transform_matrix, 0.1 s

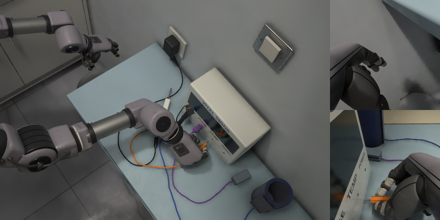R 626 -518 863, 58 -1 -81, -20 -97 -14, 1, tips 15 35 124, 21 58 125, 5 44 67, -12 41 59, -27 39 54. L 594 -12 734, 0 0 -100, -100 0 0, 96, tips 15 12 123, 26 -105 124, 5 -106 125, -16 -106 122, -40 -102 103. Camera 270 -651 1855, 31 27 -91, 79 -61 9
right matrix: 0.787 -0.204 0.582 0.626 -0.245 -0.970 -0.008 -0.518 0.566 -0.136 -0.813 0.863; gripper: 0.001; thumb: 0.015 0.035 0.124; index: 0.021 0.058 0.125; middle: 0.005 0.044 0.067; ring: -0.012 0.041 0.059; little: -0.027 0.039 0.054
left matrix: 0.000 -1.000 0.000 0.594 -1.000 0.000 0.000 -0.012 0.000 0.000 -1.000 0.734; gripper: 0.096; thumb: 0.015 0.012 0.123; index: 0.026 -0.105 0.124; middle: 0.005 -0.106 0.125; ring: -0.016 -0.106 0.122; little: -0.040 -0.102 0.103

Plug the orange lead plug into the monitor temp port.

right matrix: 0.783 -0.218 0.582 0.628 -0.256 -0.966 -0.018 -0.520 0.567 -0.135 -0.813 0.870; gripper: 0.000; thumb: 0.017 0.040 0.123; index: 0.021 0.054 0.124
left matrix: 0.000 -1.000 0.000 0.595 -1.000 0.000 0.000 -0.012 0.000 0.000 -1.000 0.734
